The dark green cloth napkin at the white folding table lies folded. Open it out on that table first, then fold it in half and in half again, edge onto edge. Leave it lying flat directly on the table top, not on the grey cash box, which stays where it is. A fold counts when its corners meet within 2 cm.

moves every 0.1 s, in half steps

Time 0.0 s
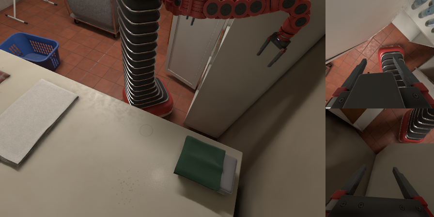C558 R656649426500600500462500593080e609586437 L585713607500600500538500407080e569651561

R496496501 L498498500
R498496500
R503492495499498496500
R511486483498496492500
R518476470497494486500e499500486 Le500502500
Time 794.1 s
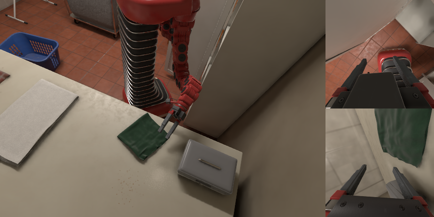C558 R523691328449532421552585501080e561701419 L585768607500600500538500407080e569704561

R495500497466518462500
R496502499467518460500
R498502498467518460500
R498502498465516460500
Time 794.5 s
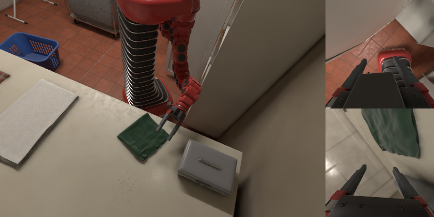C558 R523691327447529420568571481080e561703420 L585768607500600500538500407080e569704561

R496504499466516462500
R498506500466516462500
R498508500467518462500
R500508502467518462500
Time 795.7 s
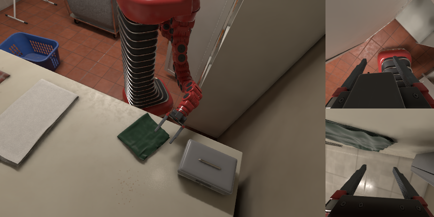C558 R523696327441521422581509442080e565709422 L585768607500600500538500407080e569704561

hold
hold
hold
R497474507504498501500
R499448513507496503500e511468494
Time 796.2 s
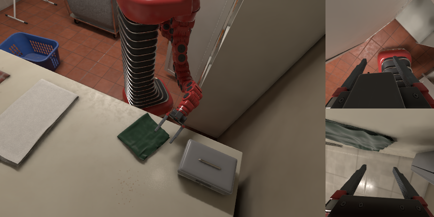C558 R523694328441521422581509442080e565709422 L585768607500600500538500407080e569704561

R499420525511492502500e511450494
R500408537513492503500e515442495
R501404555513490505500e517442503
R500404567512490508500
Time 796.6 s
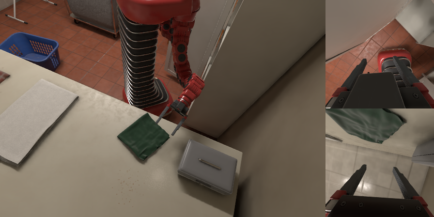C558 R523683332444524421583513446080e567701421 L585768607500600500538500407080e569704561

R504410579512488508500
R505414585510490508500
R505420585510490508500
R505428581510492508500
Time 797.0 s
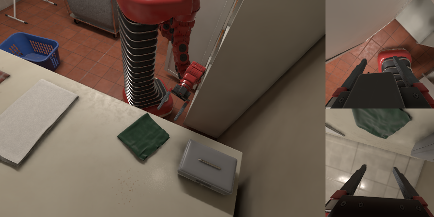C558 R525668346449526418586521453080e569694424 L585768607500600500538500407080e569704561

R503436571509494506500
R504446558507494505500e520454506
R502464538
hold
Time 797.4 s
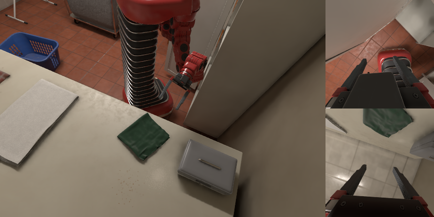C558 R526661354451527417587524457080e571688425 L585768607500600500538500407080e569704561

hold
R497496505
R496498503
hold
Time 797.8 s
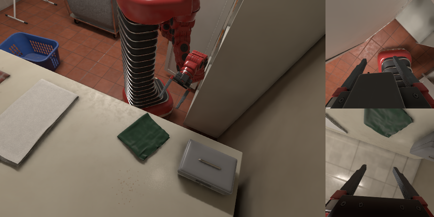C558 R526661355451528418587525457080e572686425 L585768607500600500538500407080e570704561

hold
hold
R496498501
hold
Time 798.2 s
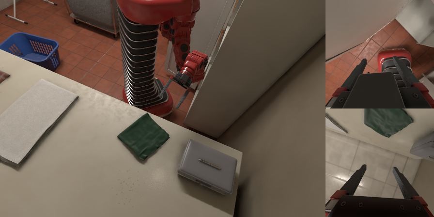C558 R526661355451528418587525456080e572686425 L585768607500600500538500407080e570704561

hold
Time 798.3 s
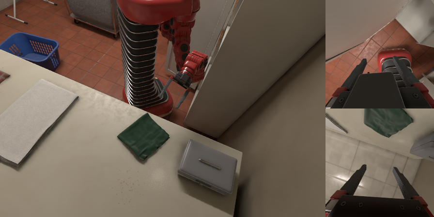C558 R526661355451528418587525456080e572686425 L585768607500600500538500407080e570704561

R496498501
done
